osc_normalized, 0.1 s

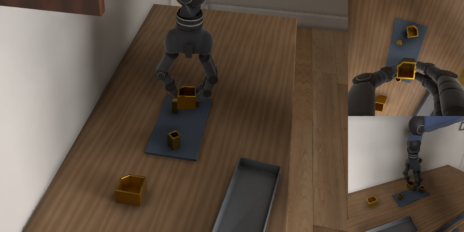R 676 -244 128, 1 0 -100, -100 -6 -1, 40, tips 0 -32 176, 15 31 178, -15 31 178. Camera 635 783 833, 6 -79 -61, -100 -8 1

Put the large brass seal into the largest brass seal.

[0.034, 0.083, 0.035, -0.001, 0.007, -0.017, 0.67, 0.000, 0.000, 0.000, 0.000, 0.000, 0.000, 0.000, 0.000, 0.000]
